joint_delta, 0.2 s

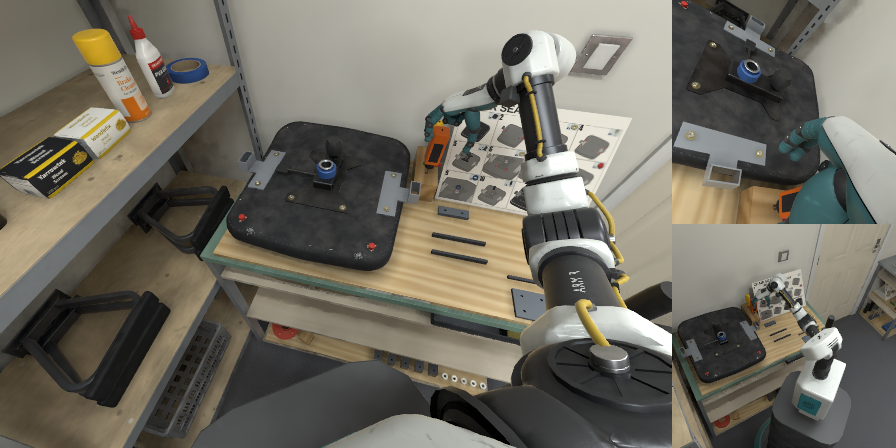R joints 44 49 82 68 -97 -34, 521 -476 277, 0 0 -100, 82 58 0, 75, tips 15 2 124, 24 92 125, 6 92 125, -10 40 66, -21 39 59. Torso joints 381. Base. Head -20 50. Camera 73 -32 677, 59 -22 -78, -34 -94 0

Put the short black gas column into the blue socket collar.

R499501501501500500501t500500500i500501500m500500500r500500500 B500500492
